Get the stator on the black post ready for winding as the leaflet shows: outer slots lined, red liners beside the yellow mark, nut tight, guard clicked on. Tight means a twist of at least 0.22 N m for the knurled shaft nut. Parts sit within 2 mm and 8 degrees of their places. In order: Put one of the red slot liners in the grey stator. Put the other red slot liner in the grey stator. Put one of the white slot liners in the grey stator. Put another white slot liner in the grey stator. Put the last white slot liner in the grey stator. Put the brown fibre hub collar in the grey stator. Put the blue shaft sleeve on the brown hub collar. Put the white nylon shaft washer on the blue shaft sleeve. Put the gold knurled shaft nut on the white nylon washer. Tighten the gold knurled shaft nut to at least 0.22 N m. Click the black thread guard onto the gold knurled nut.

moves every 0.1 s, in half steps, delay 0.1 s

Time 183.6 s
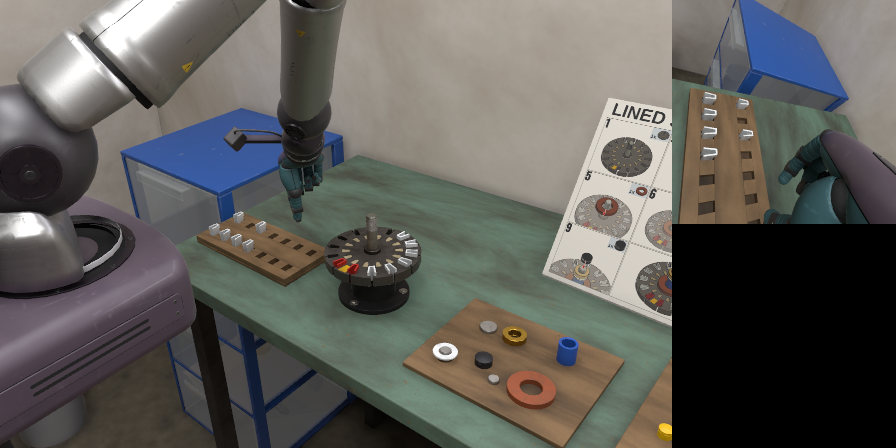C529 R474623486500600500481500598016t515525624i515569626m507544574r490540566l478539560e495501407

R442504515503578497500e555630503
R439508515503580497500e521606546
R434516512503580497500e492588583
R434524509502576499500e474576599
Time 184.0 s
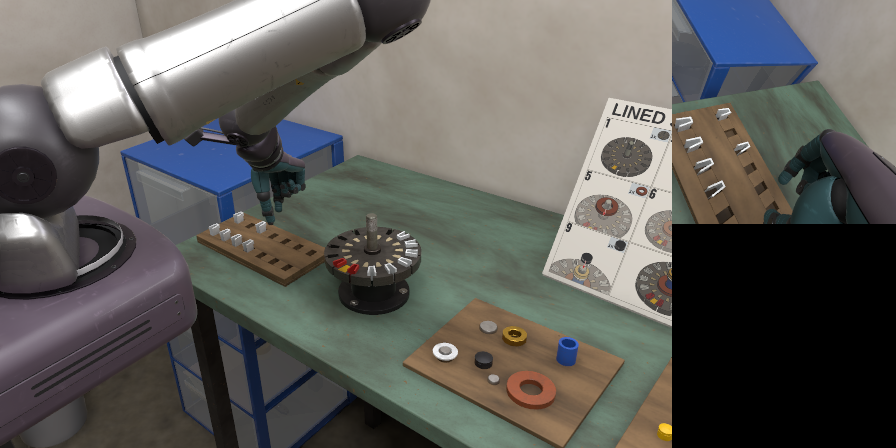C529 R463624488499600499528501596016t515525624i515569626m507544574r490540566l478539560e507522403

R436532505500570497500e464570605
R446538502500556497500e460566592
R459540498500540497500
R473534497500524497500
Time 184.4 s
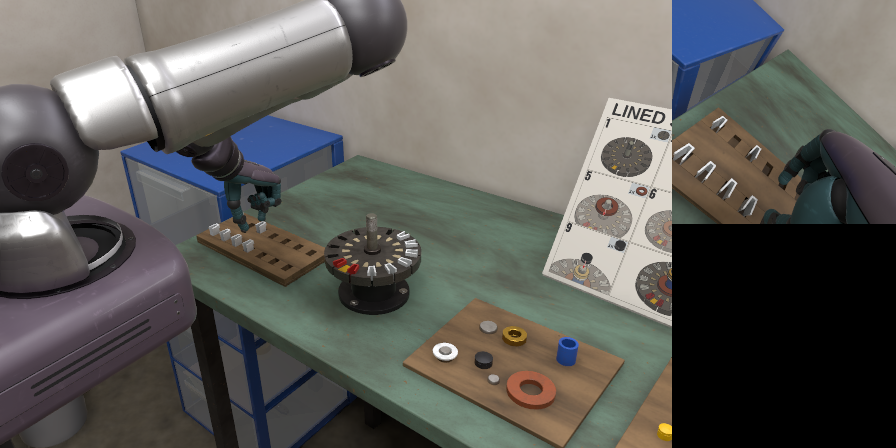C529 R455629489499600500559501581016t515525624i515569626m507544574r490540566l478539560e503534418

R483522496
hold
R497504497
hold
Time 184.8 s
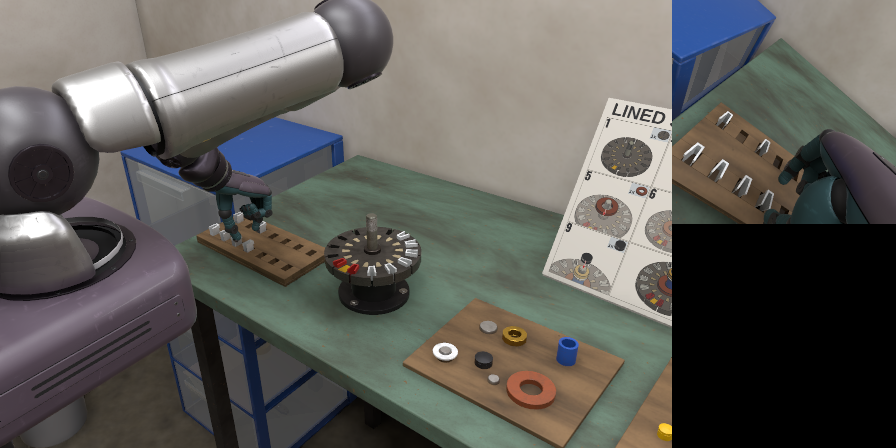C529 R451633489500600500567500574016t515525624i515569626m507544574r490540566l478539560e500539424

hold
hold
R502512499
R502524499
R502530499
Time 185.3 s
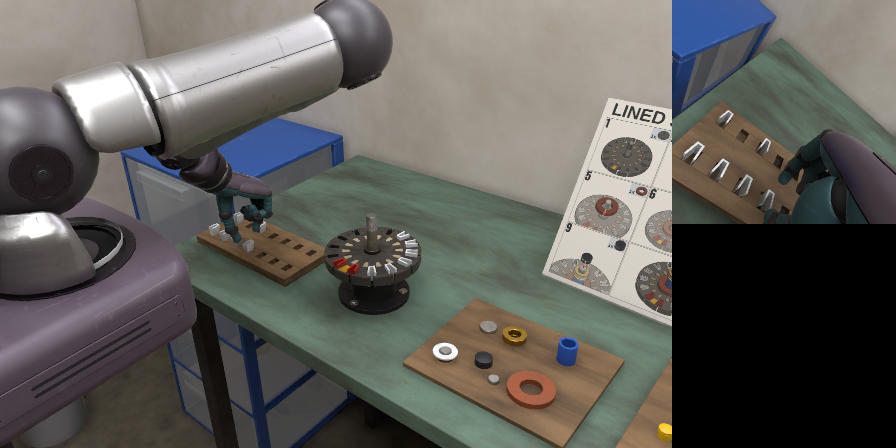C529 R451634489500600500567500574016t515525624i515569626m507544574r490540566l478539560e499540424

R499528498
R499520498
R500512497
hold
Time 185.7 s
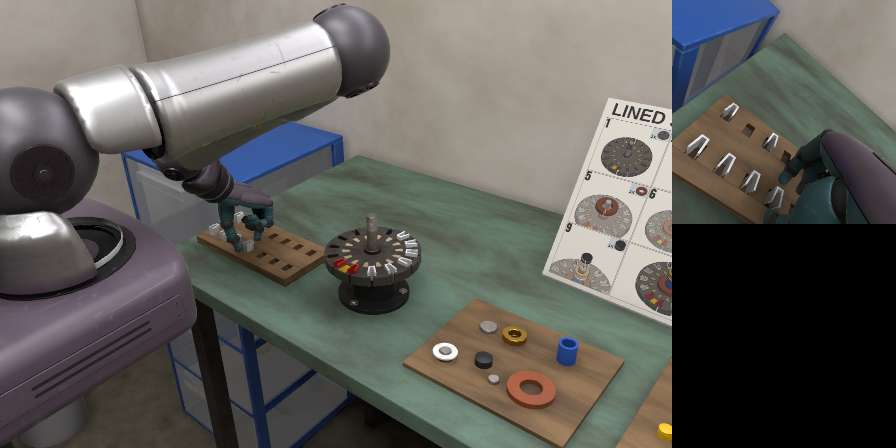C529 R451639489500600500567500574016t515525624i515569626m507544574r490540566l478539560e499542425

hold
hold
Rt500505500i500494500
hold
R500500497500502500500t500505500i500494500
